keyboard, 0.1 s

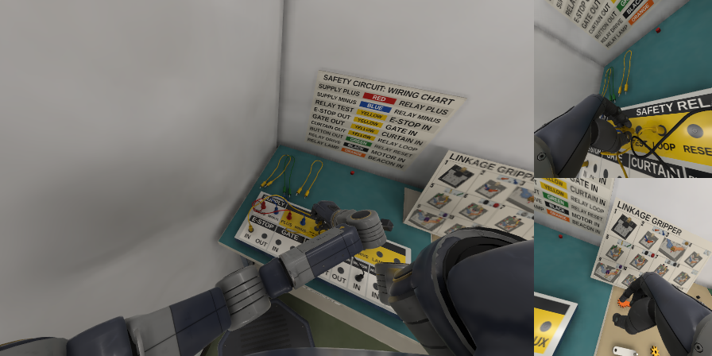R 570 554 161, -21 97 15, 57 0 82, 13, tips 15 28 125, 15 66 126, 6 44 74, -10 40 66, -21 39 60. L 183 615 290, -21 98 -2, 8 0 -100, 4, tips 15 -35 124, 24 -53 126, 7 -54 126, -10 -43 56, -22 -42 51. Base. Head -11 52. Camera 708, 0 78 62, 100 0 0

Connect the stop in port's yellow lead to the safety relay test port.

L> f2 x4
